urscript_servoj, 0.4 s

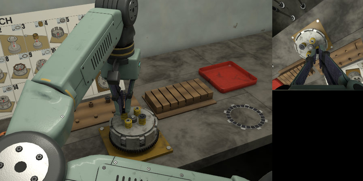R joints -62 100 71 111 73 104 168, 657 42 116, 0 0 -100, 64 76 0, 7. Torso joints 571. Base. Camera 167 286 538, 71 -41 -57, -51 -86 -3
servoj([-1.0908, 1.7484, 1.2313, 1.9364, 1.2735, 1.8127, 2.9287])
rq_move(240)
set_torso([0.571])
set_base([0.000, 0.000, 0.0000])

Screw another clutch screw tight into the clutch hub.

servoj([-1.0904, 1.7537, 1.2285, 1.9337, 1.2686, 1.8142, 2.9149])
rq_move(223)
